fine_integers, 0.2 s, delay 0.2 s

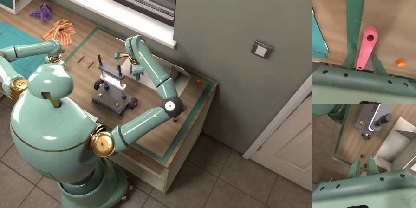R 442 -160 1144, -3 1 -100, 76 65 -1, 24. L 353 397 830, -34 0 -94, 0 -100 0, 48. Base. Camera -167 -631 2248, 41 25 -88, 52 -85 0
44177,-15991,114407,-13060,-28266,26,2373,35263,39686,82973,-30918,-8,5489,4846,0,0,0

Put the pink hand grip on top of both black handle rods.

44185,-15991,114400,-13059,-28265,27,2373,35263,39630,83047,-30921,-8,5477,0,-1,-6,0
